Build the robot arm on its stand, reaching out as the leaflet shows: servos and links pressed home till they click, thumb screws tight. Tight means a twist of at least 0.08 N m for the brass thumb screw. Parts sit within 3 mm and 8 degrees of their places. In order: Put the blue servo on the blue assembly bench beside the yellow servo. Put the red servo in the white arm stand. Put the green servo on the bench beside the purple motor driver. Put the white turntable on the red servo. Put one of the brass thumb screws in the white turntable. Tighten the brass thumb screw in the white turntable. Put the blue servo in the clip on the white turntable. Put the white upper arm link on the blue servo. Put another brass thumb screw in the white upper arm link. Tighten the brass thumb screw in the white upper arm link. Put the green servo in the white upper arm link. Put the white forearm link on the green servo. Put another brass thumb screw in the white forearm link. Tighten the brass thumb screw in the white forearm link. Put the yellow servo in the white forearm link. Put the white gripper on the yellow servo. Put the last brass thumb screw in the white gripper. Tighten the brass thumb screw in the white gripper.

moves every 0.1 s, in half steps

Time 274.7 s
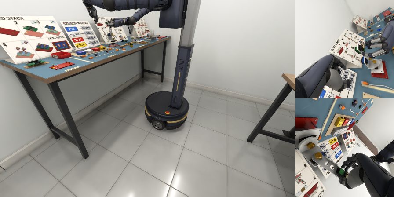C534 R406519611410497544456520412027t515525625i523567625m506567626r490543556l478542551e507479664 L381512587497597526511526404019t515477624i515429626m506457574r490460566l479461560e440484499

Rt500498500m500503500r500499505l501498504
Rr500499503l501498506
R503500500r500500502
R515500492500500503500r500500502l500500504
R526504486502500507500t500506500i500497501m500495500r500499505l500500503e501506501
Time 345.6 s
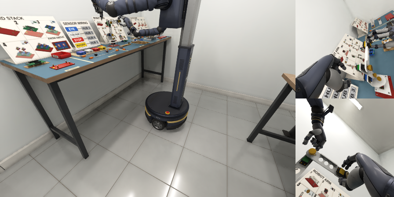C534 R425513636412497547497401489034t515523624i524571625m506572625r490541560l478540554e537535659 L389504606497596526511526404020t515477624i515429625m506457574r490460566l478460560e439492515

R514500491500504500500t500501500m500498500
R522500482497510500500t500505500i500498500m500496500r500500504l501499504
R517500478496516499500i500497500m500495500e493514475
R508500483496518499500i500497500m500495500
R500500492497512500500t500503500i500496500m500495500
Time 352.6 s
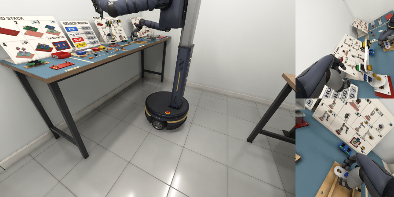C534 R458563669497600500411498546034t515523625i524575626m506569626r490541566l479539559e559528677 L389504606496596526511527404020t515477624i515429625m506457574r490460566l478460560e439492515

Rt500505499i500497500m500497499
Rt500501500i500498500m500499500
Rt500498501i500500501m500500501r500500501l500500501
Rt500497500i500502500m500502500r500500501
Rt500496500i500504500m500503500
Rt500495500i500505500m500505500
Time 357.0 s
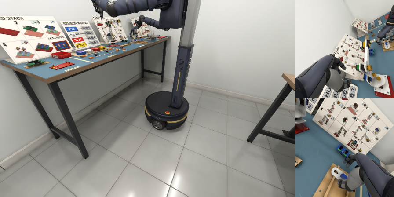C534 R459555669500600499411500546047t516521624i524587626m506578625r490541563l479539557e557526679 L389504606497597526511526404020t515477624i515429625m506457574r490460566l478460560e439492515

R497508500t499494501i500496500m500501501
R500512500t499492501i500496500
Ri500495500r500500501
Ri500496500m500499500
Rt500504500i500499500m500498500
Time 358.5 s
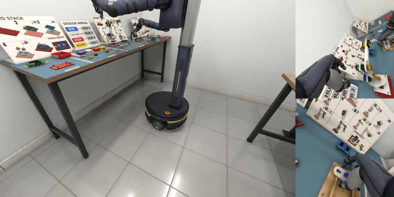C534 R458563669500600499416501553045t515517625i524577626m506577625r490541566l479539560e556528677 L389504606497597526511526404020t515477624i515429625m506457574r490460566l478460560e439492515

R501514499
R501510499
hold
hold
R501512499t500505500i500495500m500495500
R501514499
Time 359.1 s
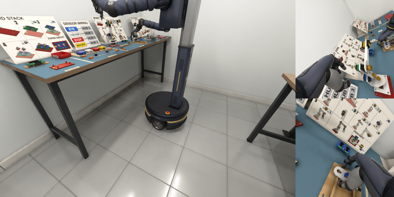C534 R458563669498600499416499554041t515519625i523575625m506575626r490541566l479539560e557529676 L389504606497597526511526404020t515477624i515429625m506457574r490460566l478460560e439492515

Rt500505500m500495500 L499500499
R503514497t500505500i500495500m500495500
Rt500505500m500495500 L499500501
Rt500505500m500495500
Rt500500499i500495500m500499500
hold
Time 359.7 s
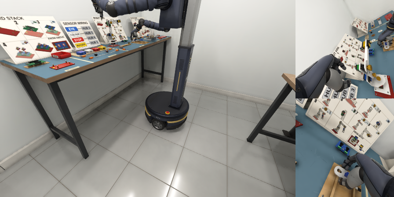C534 R457563669498600499416498554033t515524625i523574626m506569626r490541566l479539560e557529676 L389504606497597526511526404020t515477624i515429625m506457574r490460566l478460560e439492515

Rt500496499i500499500m500505499
Rt500493500i500503500m500508499
Rm500508499
Rt500497500i501503500m500504500
hold
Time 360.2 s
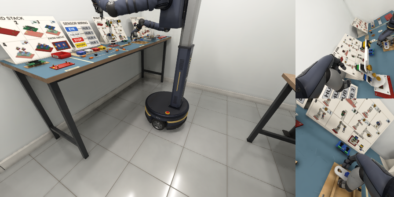C534 R458563669498600499416499554044t515517624i523576625m506577625r490541566l479539560e557529676 L389504606497597526511526404020t515477624i515429625m506457574r490460566l478460560e439492515

R503518500i501502500m500499500 L497502503
R501522499t500505500i501497500m500496500
Ri500496500m500495500 L497502500
R501522496i500497501m500495500
Rt500504500i500497501m500495500
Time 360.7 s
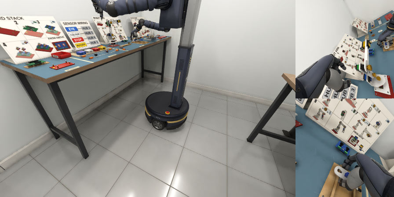C534 R457564669497600500416498554036t515522624i523573625m506572625r490541566l479539560e557529676 L389504606497597526511526404020t515477624i515429625m506457574r490460566l478460560e439492515

R506522497m500495500 L499502504
Rt500503500i501497500m500495500
Rt500499500i500496500m500501500
Rm500501500
L497500500
hold
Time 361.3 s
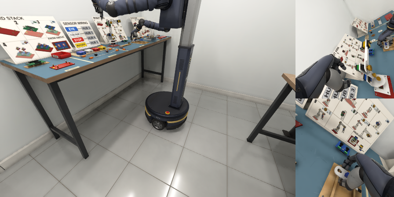C534 R457564669497600500416497554035t515522624i523573625m506570625r490541566l479539560e557529676 L389504606497597526511526404020t515477624i515429625m506457574r490460566l478460560e439492515

hold
Rt500501500i500501500m500499500
Rt501507499i500498500m500496499r500500499l500500499
Rt501513497i500495499m500494498r500500497l500500497
Rt501515496i500492499m499492497l501500497
Rt500508499i500495500m500496499l501500499
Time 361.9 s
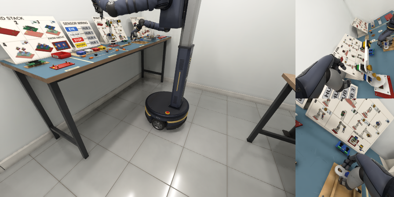C534 R457564670497600500416498554030t516527623i523573624m506569625r490540563l479539557e557529676 L389504606497597526511526404020t515477624i515429625m506457574r490460566l478460560e439492515

Rt500501500i500499500m500498500r500500501l500500501
Rt499497500i500501500m500501500r500500502
Rt500495500i500503500m500502500l500500502
Rt500495501i500504501m500503500l500500501
Rt500494501i500505501m500504500
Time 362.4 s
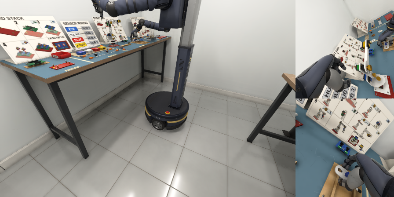C534 R458564669497600499416498554037t515521624i523575624m506573625r490540565l478539559e557529676 L389504606497597526511526404020t515477624i515429625m506457574r490460566l478460560e439492515

Rt500489500i500513501m500511500r500500501
Rt500489500i501515501
Rt500490500i501517501
R500522500t500493500i501519501 L496504502
R497522500t500495500i502520501
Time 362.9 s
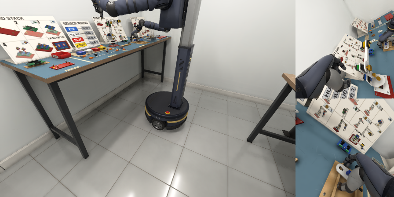C534 R458566669499600499416500554064t513508624i524593625m506583625r490540566l478539559e558530676 L389504606497597526511526404020t515477624i515429625m506457574r490460566l478460560e439492515

Ri500501500
R501502499t503500500i500490500 L501500501
Ri500487500 L503498500
Rt504502500
hold
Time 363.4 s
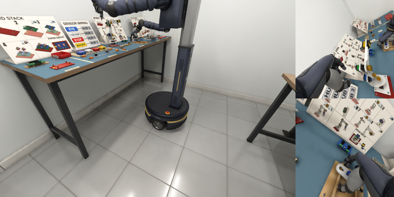C534 R458566669500600499415501553061t514508624i524584625m506583625r490540566l478539559e557530676 L389504606497597526511526404020t515477624i515429625m506457574r490460566l478460560e439492515

R500498497m500499500
R500478497t502507500i499497500m500497499r500500499
R500456500t502511500i499495500m500495499r500500497l501500497
R501442499t501511500i499494500
R500446500t500497500i500501500m500503501r500500501l500500501
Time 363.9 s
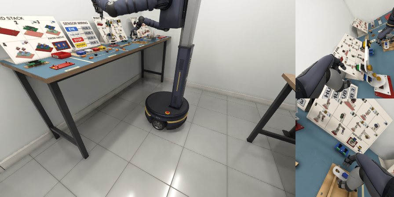C534 R458557669500600499415500553046t515518624i523580625m506578624r490540563l479539557e556527677 L389504606497597526511526404020t515477624i515429625m506457574r490460566l478460560e439492515

R500474500l500500502
R499504501t500497500i500499500m500500501
Ri500497500l500500501
R500504500
hold
hold
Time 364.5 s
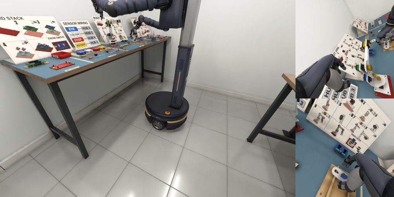C534 R458556669500600499415501553049t516515624i523579625m506579625r490540566l478539560e555527677 L389504606497597526511526404020t515477624i515429625m506457574r490460566l478460560e439492515

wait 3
R499502501
hold
R500500500
hold
hold
R499510501500508500500
R497520503499514501500t499502500i500498500m500498500
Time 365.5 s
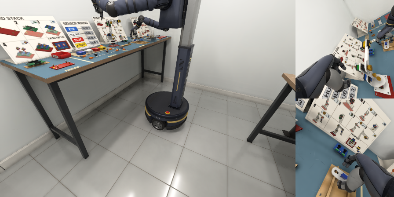C534 R458557669500600499417500556049t516515624i523579625m506579625r490540566l478539560e555527677 L389504606497597526511526404020t515477624i515429625m506457574r490460566l478460560e439492515

R497526503499512501500t500504500
R497526503500508500500t500502500
R499524501t500505500i500498500m500497499
R500518500501502501500t500500501i500499500m500499500
R500510500t500499500
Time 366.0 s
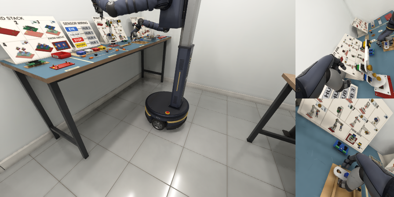C534 R457563670499600498421500561043t515518624i523576625m506576625r490540566l478539560e555530675 L389504606497597526511526404020t515477624i515429625m506457574r490460566l478460560e439492515

R500508500m500501500
Rt500498500
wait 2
Rt501498501
hold
R501510499
R503512497
hold
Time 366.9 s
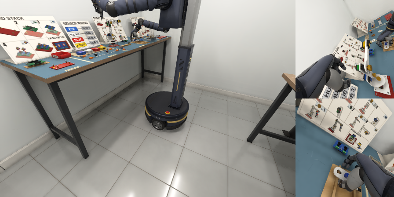C534 R457563670498600498421500561043t514518624i523576625m506577625r490540566l478539560e555530674 L389504606497597526511526404020t515477624i515429625m506457574r490460566l478460560e439492515

Rt502497500
hold
Rt502496500
Rt502496501
hold
R503512500t502496501
R503514500t503495501
R504518498
R504518498
Rt502495501
Rt502494501
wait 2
R504520498t501503500i500495500m500496500
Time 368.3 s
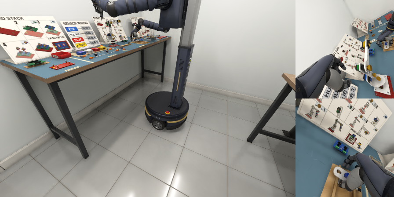C534 R457563670498600498421500561043t515518624i523576625m506577625r490540566l478539560e555530675 L389504606497597526511526404020t515477624i515429625m506457574r490460566l478460560e439492515

R506522497t500504500
Ri500495500m500496500
R503522500t500504500i500495500m500496500
Ri500499500m500496500e504500501
Rm500496500
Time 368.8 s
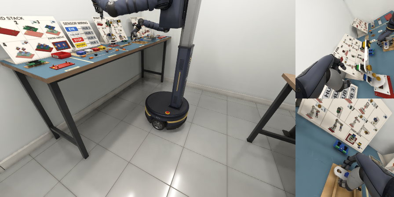C534 R457563670498600498421500561036t514520624i523572626m506570625r490540566l478539560e555530675 L390504606497597526511526404020t515477624i515429625m506457574r490460566l478460560e439492515

Rt501504500m500496500
Rt501504500m500496500
Rt501504500m500496500
Rt501500500m500501500
Rt501506499i500496499m500499499r500500499l501500499
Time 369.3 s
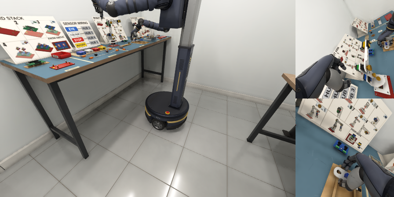C534 R457563670498600498421500561034t514520624i524573626m506567625r490540566l478539560e555530675 L390504606497597526511526404020t515477624i515429625m506457574r490460566l478460560e439492515

Rt501507499m500498499r500500498l501500498
Ri500496499r500500497l501500497
Rr500500497
hold
Rt501505500i500497500m500501500
Rt501501500i500501500m500506500r500500502l500500502
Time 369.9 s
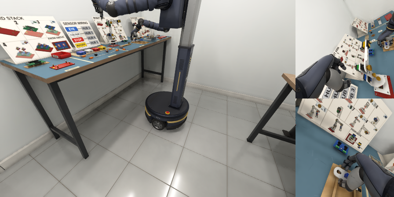C534 R457563670498600498421500561034t515520624i524573625m506566625r490540562l479539556e555530675 L390504606497597526511526404020t515477624i515429625m506457574r490460566l478460560e439492515

Rt500498501i500503500m500510501
Rt500497501
Ri500503500r500500502l500500502
Rt501496501i500501500m500502500
R503526500
R503530500t501502501i500497500m500496500
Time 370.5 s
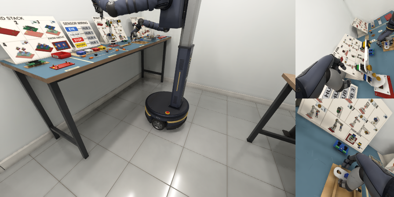C534 R457563670499600498421500561041t515519624i524576625m506576625r490540566l479539560e555530675 L389504606497597526511526404020t515477624i515429625m506457574r490460566l478460560e439492515

R504532498t501504500i500495500m500495500
R503532500m500495500
R501532501501500499500t501504500i500495500m500495500
Ri499500500m500495500
Rm500495500 L494504503
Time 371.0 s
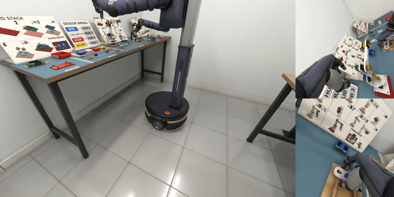C534 R457563670499600498421500561036t514520624i524573626m506569625r490540566l479539560e555530675 L390504606497597526511526404020t515477624i515429625m506457574r490460566l478460560e439492515

R501532501m500495500
Rm500499500
R501532501i500497500m500498499
Rt502507499i500496499m500497498r500500498l500500498 L496504507
Rr500500497
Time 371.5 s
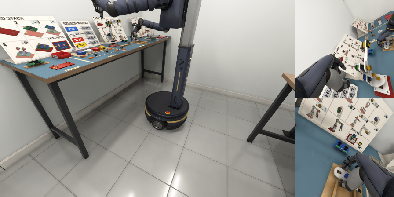C534 R457563670499600498421501561034t514520624i523573625m506566625r490540565l479539559e555530675 L390504606497597526511526404020t515477624i515429625m506457574r490460566l478460560e439492515

Rt501506499r500500498
Rt500502500i500499500m500499500r500500501l500500501
Rt500500501i500501501m500501501r500500502l500500502
Rt500498501i500502501m500503501
Rt500497501i500504500m500504500
Rt500495501i500505500m500505500
Rt501488501i500509500m500515500
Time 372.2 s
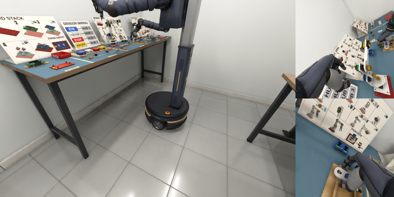C534 R457564670499600498421501561038t514519623i523576626m506569625r490540566l478539560e554530675 L390504606497597526511526404020t515477624i515429625m506457574r490460566l478460560e439492515

R504530501t502485501i500507500
Rt502484501
Rt502482501
Rt502481501
Rt502480501
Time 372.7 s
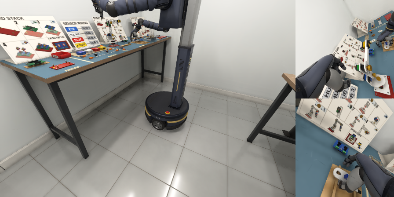C534 R456563670499600498421500561052t515516624i523583626m506583626r490540566l478539560e554529675 L389504606497597526511526404020t515477624i515429625m506457574r490460566l478460560e439492515

R508528494t502479500
R508510494t502478500
R510486495t501479499
R504454501
R500436503t499509500
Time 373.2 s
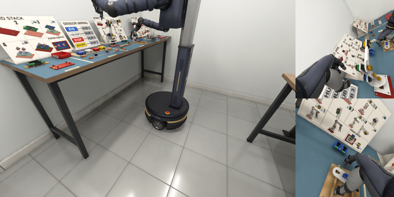C534 R458561670500600498421501561074t517494624i523583626m506583626r490540566l478539560e554528676 L389504606497597526511526404020t515477624i515429625m506457574r490460566l478460560e439492515

R500464500t499516501
R499498499t499504501i500498500m500496500
R499510499t499506500i500496500
Rt499510500
R500502500t500509500i500497500
